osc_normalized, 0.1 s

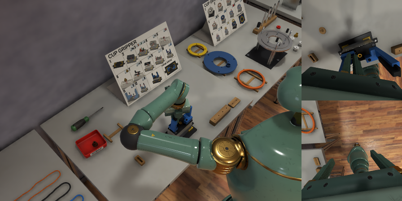R 330 -359 233, 0 0 -100, -77 -64 0, 110. L 399 291 124, 0 0 -100, -7 -100 0, 8. Base. Camera -325 598 1184, 62 -17 -76, -26 -97 0

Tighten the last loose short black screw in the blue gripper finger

[0.000, 0.000, 0.000, 0.000, 0.000, 0.000, -1.00, 0.001, 0.003, -0.002, 0.000, 0.000, -0.335, 1.00, 0.000, 0.000, 0.000]
